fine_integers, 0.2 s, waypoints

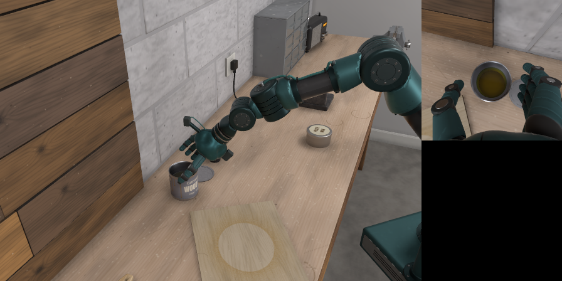R 387 685 102, 31 59 -75, 88 -47 0, 111, tips 0 -65 145, 35 64 147, 12 64 147, -12 64 147, -35 64 147. Camera -575 913 799, 81 -26 -53, -32 -95 -3
38658,68532,10197,-22627,-13513,-8570,11107,0,-6519,14482,3455,6408,14674,1152,6408,14674,-1152,6408,14674,-3455,6408,14674

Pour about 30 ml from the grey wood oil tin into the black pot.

38887,69126,6497,-22617,-13511,-8582,10536,0,-6318,14482,3454,5908,14674,1151,5908,14674,-1152,5908,14674,-3454,5908,14674
